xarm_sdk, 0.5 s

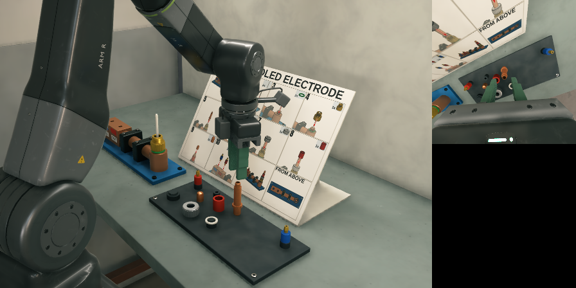R 484 -3 120, 0 0 -100, -49 -87 0, 32. Base. Camera -155 -508 555, 68 60 -42, 66 -75 0
arm.set_servo_cartesian([484.0, -3.0, 119.9, -180.0, 0.2, -29.5])
arm.set_gripper_position(245)
base.move(0.0, 0.0, 0.0)

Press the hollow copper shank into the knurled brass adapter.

arm.set_servo_cartesian([485.6, -5.8, 86.5, -180.0, 0.2, -29.5])
base.move(0.0, 0.1, 0.0)
